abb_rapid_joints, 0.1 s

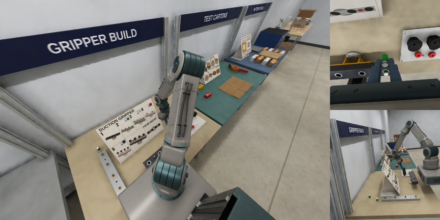R joints 60 39 29 120 -39 50 -2, 332 -260 145, -34 -1 -94, 0 -100 1, 16. Torso joints 615. Base. Camera -17 96 826, 51 -46 -73, -67 -74 0
MoveAbsJ [60.3,38.7,29.0,119.7,-39.1,50.4,-2.4], vmax, fine, tool0;
g_MoveTo 16.2;
Set_torso [615.1];
Set_base [0.0,0.0,0.0];

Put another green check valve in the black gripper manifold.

MoveAbsJ [61.5,34.6,29.6,129.7,-40.7,45.2,1.6], vmax, fine, tool0;
g_MoveTo 0.0;
Set_base [-0.1,0.0,0.0];
